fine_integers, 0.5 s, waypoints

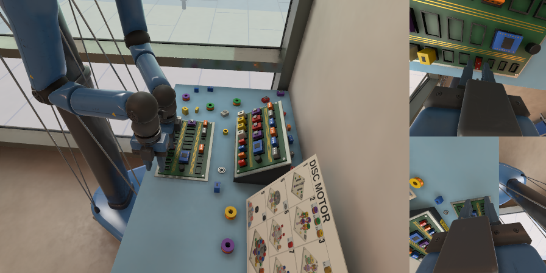R 256 -277 167, 0 0 -100, -100 1 0, 30. L 247 -69 48, 0 0 -100, 0 -100 0, 24. Base. Camera 452 -717 761, -8 69 -72, 99 10 0
25558,-27673,16747,22138,-22270,15,3002,24728,-6913,4757,31386,54,22,2400,0,0,0

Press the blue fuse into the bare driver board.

25547,-27646,16771,22116,-22266,9,3002,25167,-2420,8203,31393,56,8,2400,6,6,-2
